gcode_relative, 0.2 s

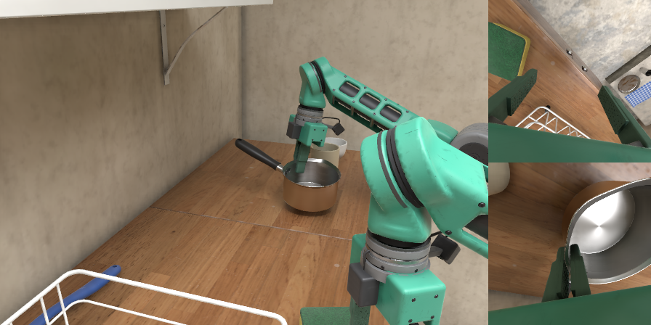R 367 -584 68, 17 3 -98, -15 99 0, 6. L 475 31 87, 0 0 -100, 0 100 0, 104. Base. Camera 716 387 483, -20 -91 -35, -98 21 0

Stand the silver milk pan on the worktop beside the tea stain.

T1 G91 G1 X0.3 Y0.9 Z-3.4 A1.2 B0.3 C0.0 S0.0
